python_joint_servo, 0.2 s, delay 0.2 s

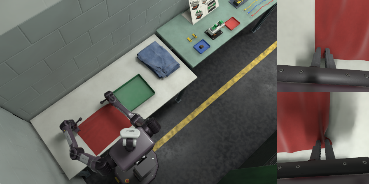R joints 28 -5 -7 59 12 -87 -96, 587 -163 14, 0 0 -100, 100 3 0, 10. L joints 53 25 -55 44 -74 -34 6, 578 250 15, 1 0 -100, -100 -3 -1, 10. Torso joints 817. Base. Camera -140 115 2206, 27 -24 -93, -64 -77 1
right.servo_j([0.486, -0.079, -0.118, 1.032, 0.212, -1.520, -1.674])
right.gripper.move(0.010)
left.servo_j([0.932, 0.435, -0.964, 0.770, -1.298, -0.591, 0.098])
left.gripper.move(0.010)
torso.move(0.817)
base.move(0.000, 0.000, 0.000)

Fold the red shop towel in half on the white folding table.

right.servo_j([0.486, -0.078, -0.121, 1.039, 0.214, -1.527, -1.672])
right.gripper.move(0.005)
left.servo_j([0.933, 0.439, -0.961, 0.778, -1.305, -0.593, 0.105])
left.gripper.move(0.006)
